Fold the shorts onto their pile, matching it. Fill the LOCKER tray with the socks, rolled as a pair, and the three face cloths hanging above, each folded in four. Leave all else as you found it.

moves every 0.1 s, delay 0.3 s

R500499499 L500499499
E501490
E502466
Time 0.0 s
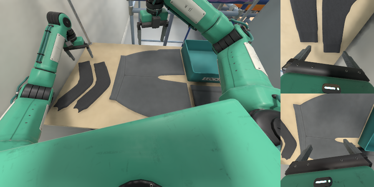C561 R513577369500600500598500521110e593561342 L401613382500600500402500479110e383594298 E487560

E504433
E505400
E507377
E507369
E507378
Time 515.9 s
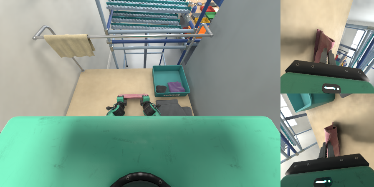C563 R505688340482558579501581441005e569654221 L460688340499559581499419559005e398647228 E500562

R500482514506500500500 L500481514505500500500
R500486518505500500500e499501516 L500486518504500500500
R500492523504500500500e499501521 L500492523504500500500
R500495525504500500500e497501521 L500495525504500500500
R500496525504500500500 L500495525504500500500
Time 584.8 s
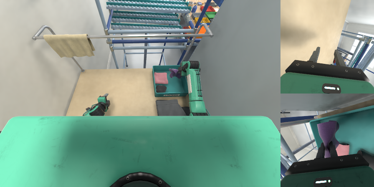C563 R589670396499584554501554416017e585643275 L431677333499562579500421562050e370629221 E500562

R500478504506500500500
R500478504506500501504
R500486502504500501500
R500495500502500500500
hold
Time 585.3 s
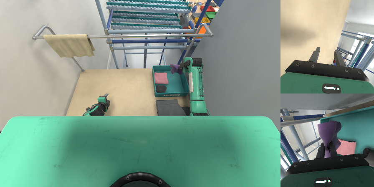C563 R589658399499578563501563422017e586643276 L431677333499562579500421562050e370629221 E500562

hold
hold
hold
hold
hold
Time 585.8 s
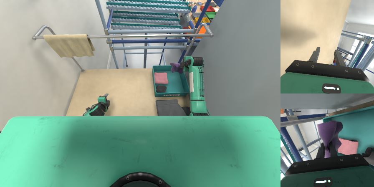C563 R589656400499576565501565424016e585643276 L431677333499562579500421562050e370629221 E500562

hold
hold
hold
hold
R500496508503500500500
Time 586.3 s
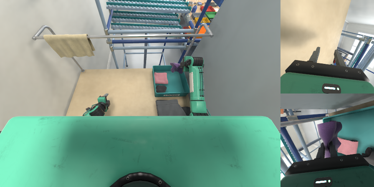C563 R589656400499576564501564424016e585643276 L431677333499562579500421562050e370629221 E500562

R500493518506500500500
R500492522507500500500e499494513
R500492522507500500500e499493513
R500492522507501501500e497493514
R500492522507500501500e496494515
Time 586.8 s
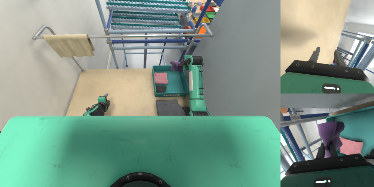C563 R589655405499573568501568427016e585642278 L431677333499562579500421562050e370629221 E500562

R501495523506500500500e496493516
R501497525506500500500
R500499525506500500500
R500499525506500500500
R500499525506500500500
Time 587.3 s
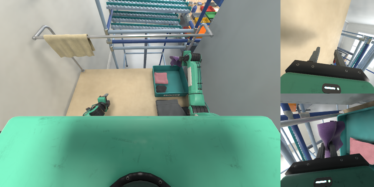C563 R589652418499565576501576435016e584639285 L431677333499562579500421562050e370629221 E500562

R500500524506500500500
R500504522505500500500
R500510520504501500500
R500513519503501500500
R499513517503500500500
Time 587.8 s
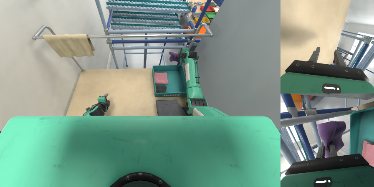C563 R589652431499558581501581442016e581633294 L431677333499562579500421562050e370629221 E500562

R499517510
R500522502500500500500
R501523498
R501523498
R500524498
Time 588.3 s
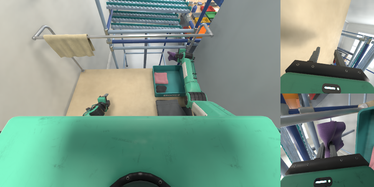C563 R589660441499554584501584446016e579628301 L431678333499562579500421562050e370629221 E500562

R501521498499500500500
R501513498
hold
hold
R500498498
